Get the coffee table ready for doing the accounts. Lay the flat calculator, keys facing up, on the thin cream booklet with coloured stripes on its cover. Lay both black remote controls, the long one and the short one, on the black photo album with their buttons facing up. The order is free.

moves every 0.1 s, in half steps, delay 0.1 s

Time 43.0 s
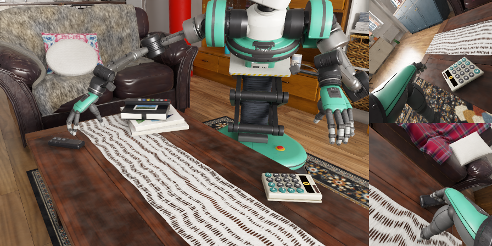C523 R404617520503600503419504442096t515488623i521604625m504607625r487606622l472603603e462553606 L602593452499600498508502600096t515530612i521377613m504377614r488376610l471381591e665581527

R473506492508472509500t500506501m500495500l500496502
R473504492507468510500i500500499m500495500r500495500
R473502492508464511500i500503498m500496500
R473502492507464513500i500504498
R473502492507466513500t500503501i500508498m500499500
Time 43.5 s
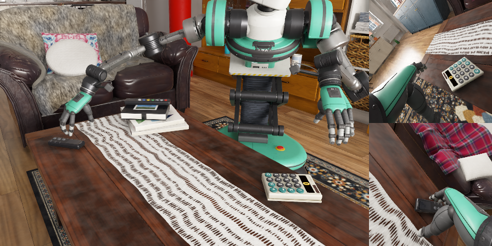C523 R396616518493599509438503422086t515495624i521595627m504599625r487599622l473596606e461551602 L602593452499600498508502600096t515530612i521377613m504377614r488376610l471381591e665581527

R473506495505466511500t500508501i500505498m500499500
R473508495504466513500t500499500i500503498
R473510495504466513500t500497499i500498499
R477514497504470513500
R483518497501476510500
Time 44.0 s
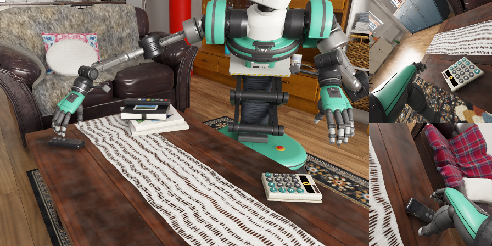C523 R389615516479597509465501406087t515496624i521598625m504598625r487599622l473596606e461553596 L602593452499600498508502600096t515530612i521377613m504377614r488376610l471381591e665581527

R490516498500486506500
R496512499500494503500
R500510500
hold
R500512500
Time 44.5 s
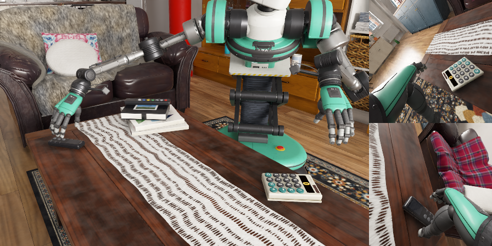C523 R387617515474596507473500404087t515495624i521598625m504598625r487599622l473597606e462555594 L602593452499600498508502600096t515530612i521377613m504377614r488376610l471381591e665581527

R496528501500498500500
R494548500
R497554500500496500500
R499550501
R500540503
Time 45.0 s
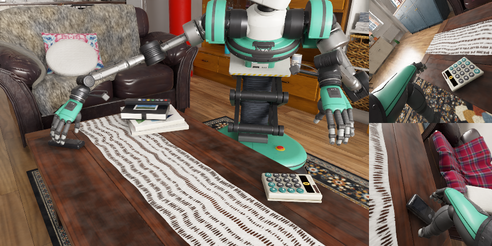C523 R386624515474596507476500403087t515495624i521598625m504598625r487599622l473597606e463559590 L602593452500600498508502600096t515530612i521377613m504377614r488376610l471381591e665581527

R501534499
R501528499
R500524500
hold
hold
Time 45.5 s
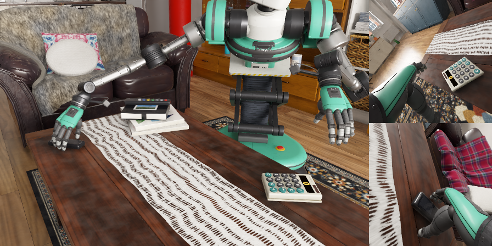C523 R386630515474596507476500403087t515495624i521598625m504598625r487599622l473597606e465562587 L602593452499600498508502600096t515530612i521377613m504377614r488376610l471381591e665581527

hold
Rt500507500i500494500m500494500r500495500l500495502
R499506501t500513500i500488500m500488500r500489500l500489503
Rt500513500i500487500m500488500r500488500l500488502
R500506500t500513500i500488500m500488500r500488500l499489500
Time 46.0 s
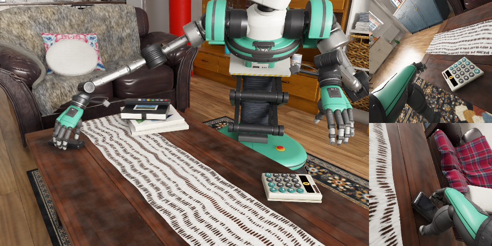C523 R386630515474596507476500403070t515504624i521589625m504590625r487591622l473587610e465562587 L602593452499600498508502600096t515530612i521377613m504377614r488376610l471381591e665581527

Rt500512500i500488500m500488500r500488500
Rt500512500i500492500m500488500r500488500l499492499
Rt500499500i501500500m500501500r500494500l500499500
Rt501508499i500496499m500500499r500496500l500498500
Rt502522495i500489498m500496498
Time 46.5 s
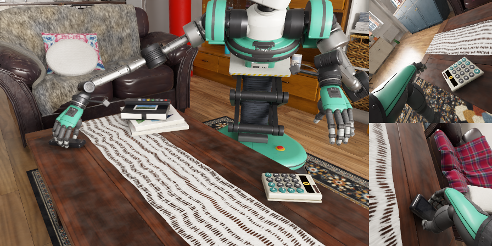C523 R386629515474596507476500403048t515515624i521578625m504578625r487576622l472577609e465562587 L602593452499600498508502600096t515530612i521377613m504377614r488376610l471381591e665581527

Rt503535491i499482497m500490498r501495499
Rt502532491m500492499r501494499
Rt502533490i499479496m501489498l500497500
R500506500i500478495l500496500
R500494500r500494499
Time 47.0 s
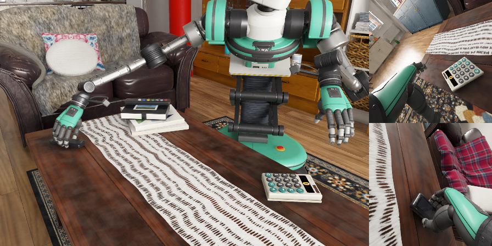C523 R386629515474596506476500403042t516520624i521577625m504577625r487576622l472575609e465562587 L602593452499600498508502600096t515530612i521377613m504377614r488376610l471381591e665581527

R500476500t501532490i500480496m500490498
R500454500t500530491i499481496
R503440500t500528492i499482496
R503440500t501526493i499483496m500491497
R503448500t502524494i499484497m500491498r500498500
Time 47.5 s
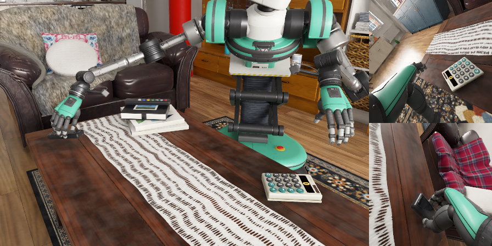C523 R386617515474596506476500403042t515520624i521577625m504577625r487570621l472572609e462557592 L602593452499600498508502600096t515530612i521377613m504377614r488376610l471381591e665581527

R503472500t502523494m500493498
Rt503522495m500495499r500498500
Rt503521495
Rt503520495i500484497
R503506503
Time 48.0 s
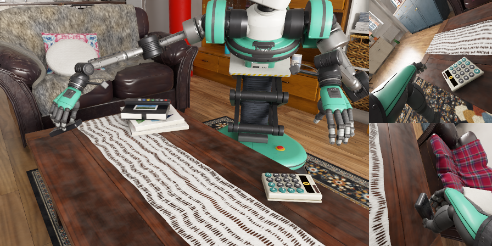C523 R386611515474596507476500403041t515520624i521577625m504575625r487568621l472572609e461553595 L602593452499600498508502600096t515530612i521377613m504377614r488376610l471381591e665581527

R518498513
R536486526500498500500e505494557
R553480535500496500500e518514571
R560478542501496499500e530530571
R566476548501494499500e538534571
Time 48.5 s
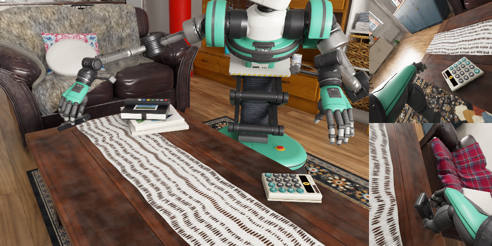C523 R395607521474596506477500403041t515520624i522577626m504574625r487568621l472572609e462553605 L602593452499600499508501600096t515530612i521377613m504377614r488376610l471381591e665581527

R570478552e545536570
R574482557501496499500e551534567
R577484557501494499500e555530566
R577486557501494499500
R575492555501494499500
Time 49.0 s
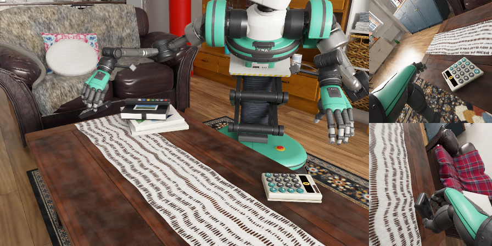C523 R413599536473596505482500402041t515520624i522577626m504575625r487568621l472572609e474562624 L602593452499600498508502600096t515530612i521377613m504377614r488376610l471381591e665581527

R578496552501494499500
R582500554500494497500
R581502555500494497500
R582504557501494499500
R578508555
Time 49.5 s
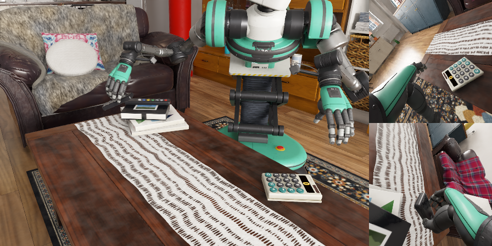C523 R433595551473596503488500401041t515520624i522577626m504575625r487568621l472572609e490567640 L602593452499600498508502600096t515530612i521377613m504377614r488376610l471381591e665581527

R575512552500496497500
R566518545500496497500
R552522536501496499500
R531520523
R513514510t503521495i498483497r500501500
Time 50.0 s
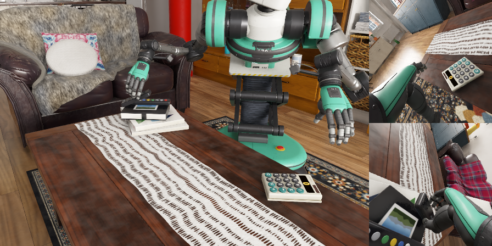C523 R449597563473596503491501400041t515520624i522577626m504575625r487568621l472572609e511567651 L602593452499600498508502600096t515530612i521377613m504377614r488376610l471381591e665581527

R503510503499500499500
hold
R501510499
R503518500r500499500
R506530500
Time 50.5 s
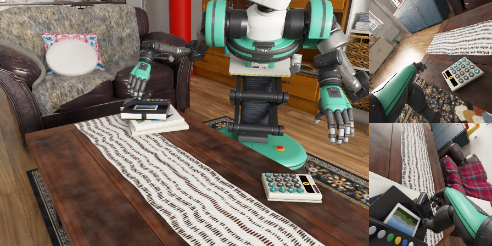C523 R450598564473596502491500400041t516520624i521577626m504574625r487569621l472572609e513567651 L602593452499600498508502600096t515530612i521377613m504377614r488376610l471381591e665581527

R508538500
R510538502
R510538502
R511538503
R511538503
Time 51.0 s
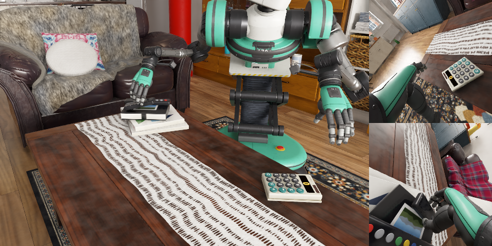C523 R452605564473596502491500400041t516520624i521577626m503574624r487568621l472572609e517568651 L602593452499600498508502600096t515530612i521377613m504377614r488376610l471381591e665581527

R510534502
R506530503
R506526503
R504524504t501523494i500483496m501496500r500501500
hold
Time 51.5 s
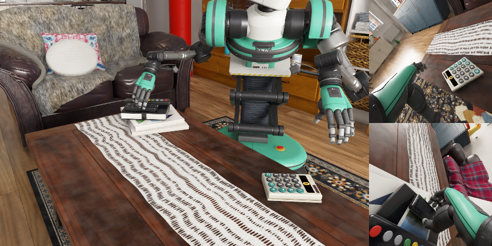C523 R454609564472596501491499400041t516519624i520577626m503574623r487568621l472572609e520569652 L602593452499600498508502600096t515530612i521377613m504377614r488376610l471381591e665581527

Rt502524494i500482496m502495501
Rt502526494r500499500
R501524501t502524494i500483496
Rt500511498i500492499m500498500
R501522504t500499500i500501500m499500500r500501500
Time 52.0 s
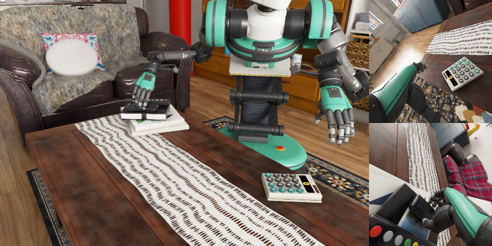C523 R454609564472596501491498400041t515519624i521576625m503574623r487568621l472572609e521569652 L602593452499600498508502600096t515530612i521377613m504377614r488376610l471381591e665581527

Rm500501500r500502500l500501500
Rt500499500i500502500m501503501r500503500l500502500
R501520501t500499500i500503500m501504502r500504500l500503500
Rt500497500i500504500m500504501r500505500l500505500
Rt500489500i500509500m500511502r500513501l500515500
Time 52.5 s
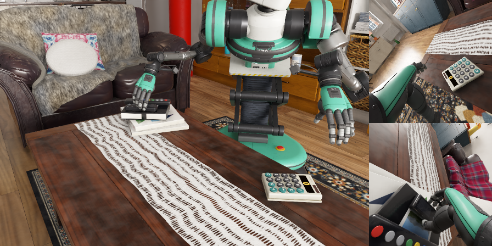C523 R454610565473596502491499400048t515516624i521580625m503578623r487570620l472575609e521569652 L602593452499600498508502600096t515530612i521377613m504377614r488376610l471381591e665581527

Rt500490500i500507500m501511502r501516502l501511501
Rt500493500i500504500m501507501r501518502
Rt500498500m501501500r500515500l500502500
Rr500504500l500502499
Rm500499500r499499500
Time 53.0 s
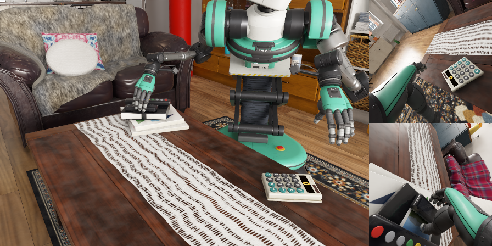C523 R455611565473596502491500400066t515506624i521587626m504588625r488591622l473588610e521569652 L602593452499600498508502600096t515530612i521377613m504377614r488376610l471381591e665581527

Rt500501500
R500508500r500498500l499504499
Rl499504499
R500508500
R500492500
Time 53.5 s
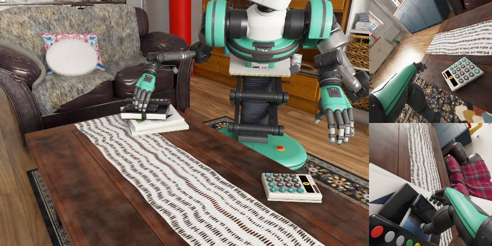C523 R455610565473596502491500400065t515507624i521587626m504587625r488588622l473589609e520569652 L602593452499600498508502600096t515530612i521377613m504377614r488376610l471381591e665581527

R501472499
R493452493500502497500
R481440480499508493500
R465438464497514489500
R451444452497516486500
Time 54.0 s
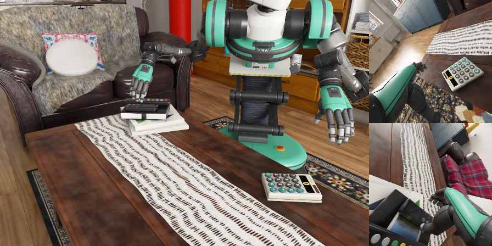C523 R452597562477597503488500401065t515507624i521587626m504587625r488588622l473590609e514567651 L602593452499600498508502600096t515530612i521377613m504377614r488376610l471381591e665581527

R443452444497518483500
R443462441496518484500
R449472447496516487500
R456482457497512491500
R471494473497506494500
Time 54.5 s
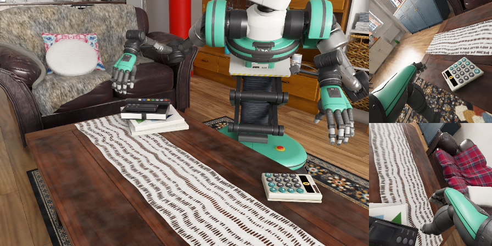C523 R439585547491600503473501404065t515507624i521587626m504587625r488588622l473590609e488566639 L602593452499600498508502600096t515530612i521377613m504377614r488376610l471381591e665581527

hold
R499508499
hold
hold
hold
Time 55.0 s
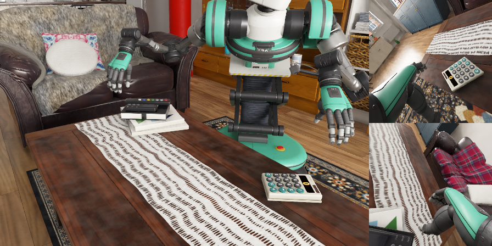C523 R437583544493600503471500404065t515507624i521587626m504587625r488588622l473590609e484564635 L602593452499600498508502600096t515530612i521377613m504377614r488376610l471381591e665581527

hold
hold
hold
hold
hold
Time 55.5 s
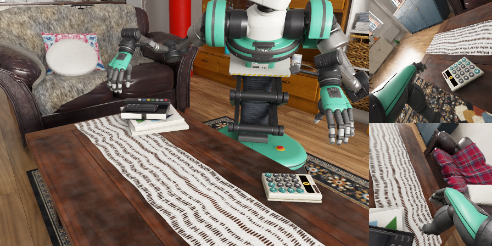C523 R437583544493600502471500404065t515507624i521587626m504587625r488588622l473590609e484565635 L602593452499600498508502600096t515530612i521377613m504377614r488376610l471381591e665581527

hold
hold
hold
hold
hold
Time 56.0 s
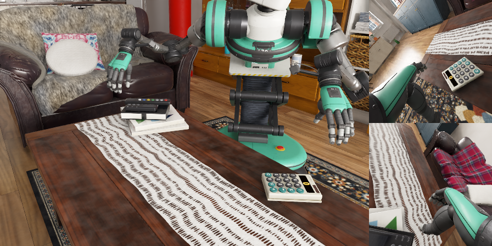C523 R437583544493600502471500404065t515507624i521587626m504587625r488588622l473590609e484565635 L602593452499600498508502600096t515530612i521377613m504377614r488376610l471381591e665581527

hold
hold
hold
hold
hold
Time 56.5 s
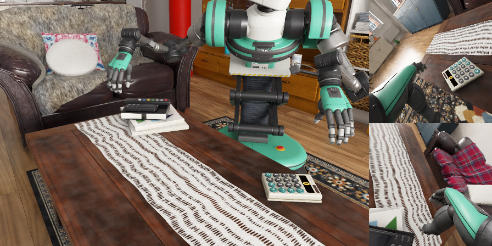C523 R437583544493600502471500404065t515507624i521587626m504587625r488588622l473590609e484565635 L602593452499600498508502600096t515530612i521377613m504377614r488376610l471381591e665581527

done
